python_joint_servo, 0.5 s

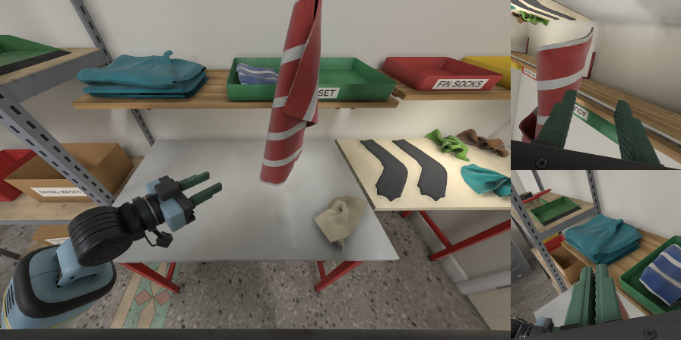R joints 130 40 -52 97 98 -59 -171, 540 -81 1360, 51 82 -27, 85 -53 0, 3. L joints 37 37 -20 141 40 -46 8, 464 109 985, 70 -69 -18, 70 71 0, 40. Torso joints 394. Base. Head 0 46. Camera 200 0 1299, 70 0 -72, 0 -100 0
right.servo_j([2.268, 0.691, -0.915, 1.699, 1.703, -1.026, -2.979])
right.gripper.move(0.003)
left.servo_j([0.649, 0.645, -0.348, 2.458, 0.691, -0.811, 0.137])
left.gripper.move(0.040)
torso.move(0.394)
base.move(0.000, 0.000, 0.000)
head.move(0.002, 0.799)

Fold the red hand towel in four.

right.servo_j([2.252, 0.731, -0.928, 1.774, 1.601, -0.956, -2.754])
right.gripper.move(0.006)
head.move(0.002, 0.800)
